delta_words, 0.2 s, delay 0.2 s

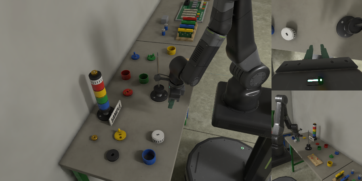R 86 810 748, -18 98 2, 11 0 99, 26. Base. Camera 911, -7 69 72, 99 10 0

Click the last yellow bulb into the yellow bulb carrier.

R right 51 down 2 away 74 cw 7 close 4 B500500500
